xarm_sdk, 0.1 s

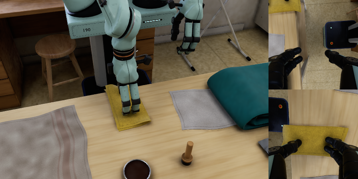R 651 -115 23, 0 0 -100, 100 1 0, 72, tips 0 -48 177, 15 47 178, -15 46 178. L 490 134 103, 0 -19 -98, -100 0 0, 71, tips 0 48 177, 15 -46 178, -15 -46 178. Camera 1260 -251 630, -72 19 -67, 27 96 0
right.set_servo_cartesian([651.1, -115.3, 23.0, 179.7, -0.1, 90.7])
right.set_gripper_position(399)
right.move_thumb(0.0, -47.6, 176.7)
right.move_index(15.2, 46.5, 177.9)
right.move_middle(-15.2, 46.2, 178.2)
left.set_servo_cartesian([490.3, 133.8, 103.0, 179.9, -10.9, -89.7])
left.set_gripper_position(399)
left.move_thumb(0.0, 47.9, 176.7)
left.move_index(15.2, -46.2, 178.4)
left.move_middle(-15.2, -45.9, 178.4)

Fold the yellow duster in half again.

right.set_servo_cartesian([650.1, -116.0, 18.7, 179.9, -0.1, 90.4])
right.set_gripper_position(404)
right.move_thumb(0.0, -49.0, 177.1)
right.move_index(15.2, 46.3, 177.3)
right.move_middle(-15.2, 45.5, 178.6)
left.set_servo_cartesian([490.7, 133.6, 102.8, 179.9, -10.9, -89.7])
left.set_gripper_position(403)
left.move_thumb(0.0, 48.2, 176.7)
left.move_index(15.2, -46.5, 178.4)
left.move_middle(-15.2, -46.3, 178.4)
